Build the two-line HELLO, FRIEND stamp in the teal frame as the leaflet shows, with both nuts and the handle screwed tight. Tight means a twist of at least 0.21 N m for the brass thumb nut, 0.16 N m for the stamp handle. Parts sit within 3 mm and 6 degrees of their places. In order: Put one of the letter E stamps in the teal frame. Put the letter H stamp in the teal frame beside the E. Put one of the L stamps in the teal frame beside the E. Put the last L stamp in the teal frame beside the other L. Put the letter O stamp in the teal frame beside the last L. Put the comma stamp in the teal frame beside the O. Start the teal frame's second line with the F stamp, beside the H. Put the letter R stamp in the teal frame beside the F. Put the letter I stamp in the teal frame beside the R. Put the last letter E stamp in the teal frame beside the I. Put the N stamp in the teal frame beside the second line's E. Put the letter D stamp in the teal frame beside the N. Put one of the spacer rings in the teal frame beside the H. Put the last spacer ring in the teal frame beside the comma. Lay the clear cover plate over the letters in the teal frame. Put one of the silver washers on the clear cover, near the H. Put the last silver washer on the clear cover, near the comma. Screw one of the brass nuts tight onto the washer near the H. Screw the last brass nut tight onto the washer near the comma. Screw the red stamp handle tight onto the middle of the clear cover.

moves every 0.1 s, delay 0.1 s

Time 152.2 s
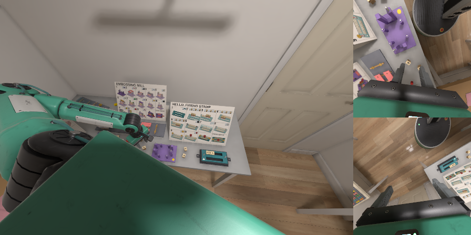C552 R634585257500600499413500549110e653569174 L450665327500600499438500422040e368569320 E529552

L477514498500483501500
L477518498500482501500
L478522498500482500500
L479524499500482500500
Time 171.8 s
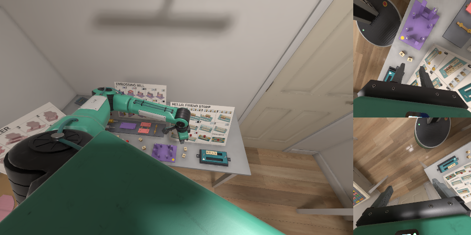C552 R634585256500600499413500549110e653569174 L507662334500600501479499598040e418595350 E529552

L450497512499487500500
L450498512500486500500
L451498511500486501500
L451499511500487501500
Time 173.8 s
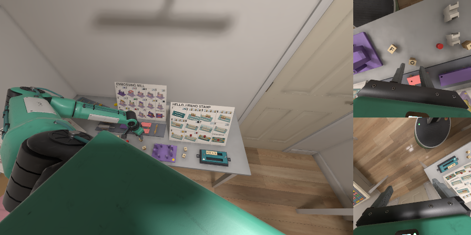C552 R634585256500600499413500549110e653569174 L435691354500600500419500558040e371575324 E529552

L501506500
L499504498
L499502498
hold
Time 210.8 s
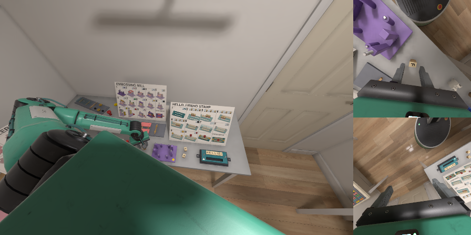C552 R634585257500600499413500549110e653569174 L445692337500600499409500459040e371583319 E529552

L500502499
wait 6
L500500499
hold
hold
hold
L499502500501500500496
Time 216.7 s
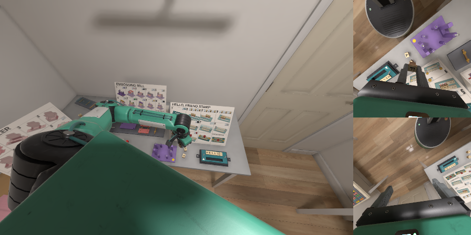C552 R634586256500600499413500549110e653569174 L512664324499600500447500585023e421610343 E529552

L533508492500518499500
L534507492500517499500
L536508492500517500500
L537510492500518500500
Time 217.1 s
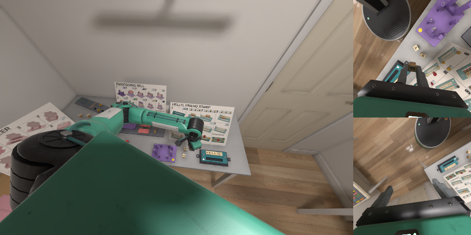C552 R634586256500600499413500549110e653569174 L525668322500600500468500595023e433613344 E529552

L537512493500518499500
L537513493500518499500e539502501
L537513492501518499500e541501499
L537513492501517499500e540501496
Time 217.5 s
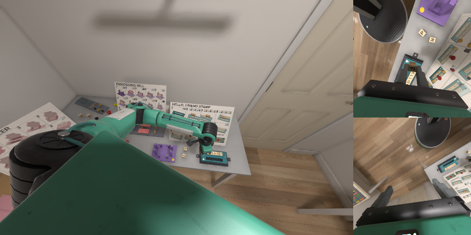C552 R634585256500600499413500549110e653569174 L542673318499600500494500600023e450614344 E529552

L531515493500514500500
L522517496500510500500
L511516498500505499500
L503515498500502499500
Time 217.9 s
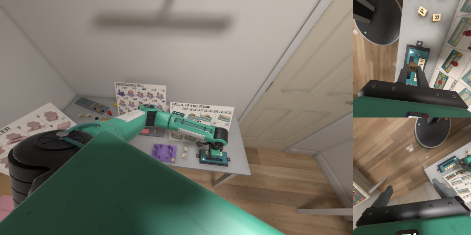C552 R634586256500600499413500549110e652569174 L554681316499600500513500599023e465616342 E529552

L500513499
L499512500
L499511500
L499510500
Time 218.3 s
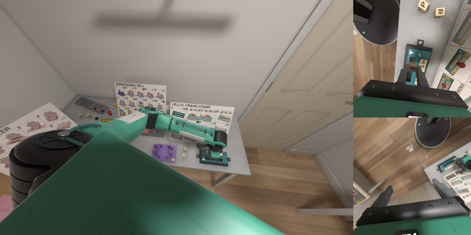C552 R634586256500600499413500549110e653569174 L555686316500600500514500599023e465618340 E529552

L498507500
L498505499
L498504499
L499503499
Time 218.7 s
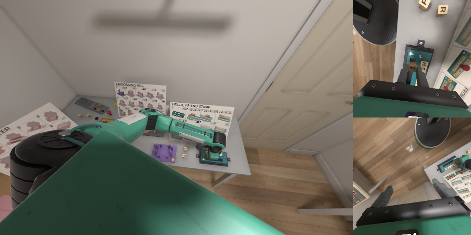C552 R634586256500600499413500549110e653569174 L554690316500600500513500599023e465619339 E529552

L499502499
hold
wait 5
L498499500
hold
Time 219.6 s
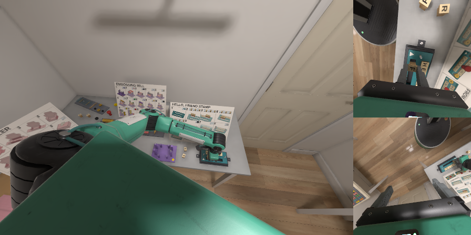C552 R634586256500600499413500549110e653569174 L554690316500600500513500599023e465620339 E529552

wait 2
L499500500
L499501500
L499503500
L499505501
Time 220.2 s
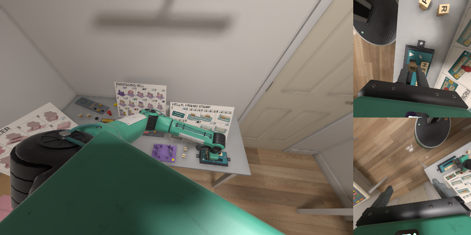C552 R634586256500600499413500549110e653569174 L554691316500600500513500599023e465620339 E529552

L499505501
L499504500
L499502499
L499501499
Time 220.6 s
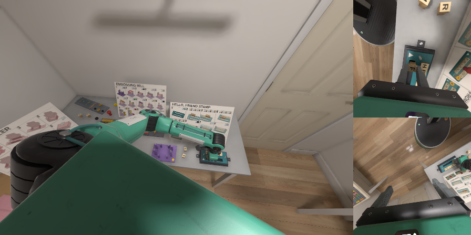C552 R634586256500600499413500549110e653569174 L554693316500600500513500599023e465621338 E529552

hold
L499500500
hold
hold
hold
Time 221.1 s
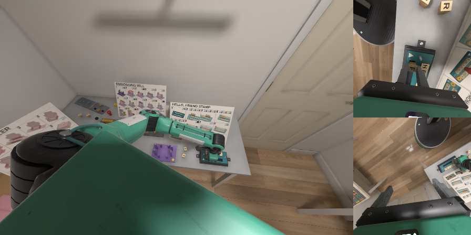C552 R634586256500600499413500549110e653569174 L554694316500600500513500599023e465621338 E529552

hold
L499500500
L499502500
L499502499
L500502499
L500502499
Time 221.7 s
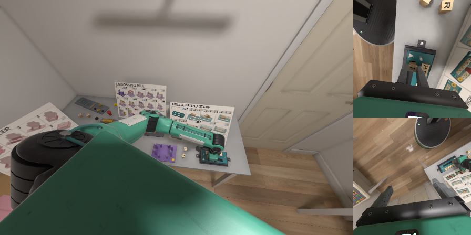C552 R634586256500600499413500549110e653569174 L555694316500600500513500599023e465621337 E529552

hold
L499502499
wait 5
L499503499
hold
L499504499499501499500
hold
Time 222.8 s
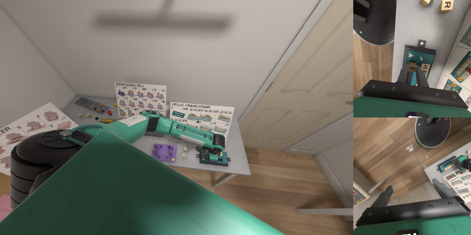C552 R634586256500600499413500549110e653569174 L555695316500600501513500599023e466621338 E529552

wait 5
L499505499500500500500
hold
hold
L499506499
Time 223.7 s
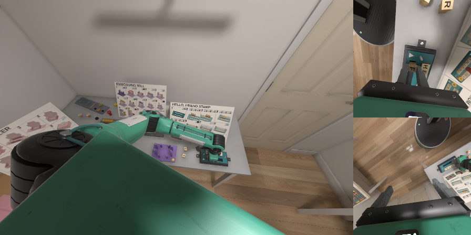C552 R634586257500600499413500549110e653569174 L555695316500600501514499599023e466621338 E529552

hold
hold
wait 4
L499504500
L499503500
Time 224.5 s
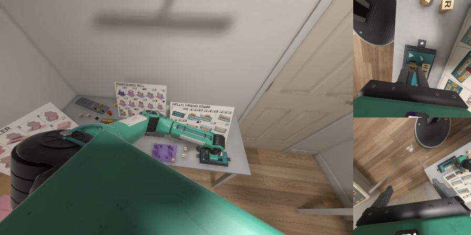C552 R634586257500600499413500549110e653570174 L555695316500600501514499599023e466621338 E529552

L498502499
L498501499
L499500499
L499499499
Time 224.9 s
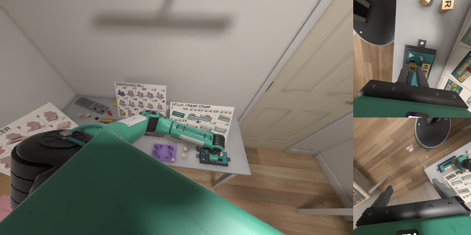C552 R634586256500600499413500549110e653569174 L555695316500600500514500599023e466621337 E529552

hold
hold
L498498499
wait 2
L499500500
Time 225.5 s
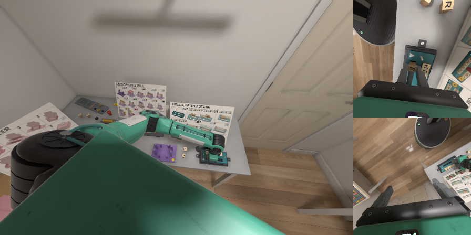C552 R634586256500600499413500549110e653569174 L555694316500600500514500599023e465621337 E529552

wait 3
L499499500499500500500
L499499500498500500500
hold
L499500499499500500500
